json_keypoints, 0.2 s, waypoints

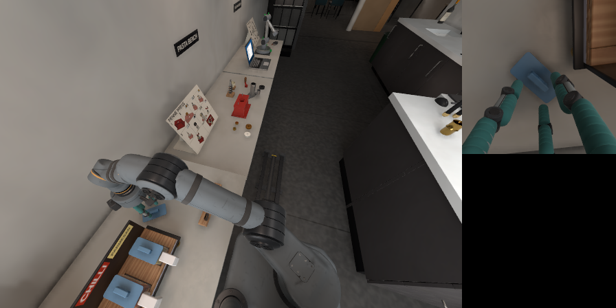R 130 610 84, -2 0 -100, -82 -58 1, 50. Base. Camera 12 191 779, 59 17 -79, 29 -96 0
{"arm": {"points": [132.2, 609.6, 204.4, 158.9, 629.9, 84.0, 101.6, 589.4, 84.8]}, "base": [0.0, 0.0, 0.000]}

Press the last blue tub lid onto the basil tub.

{"arm": {"points": [130.8, 618.1, 193.0, 158.4, 640.9, 73.2, 103.1, 597.8, 72.7]}, "base": [0.1, 0.1, 0.000]}
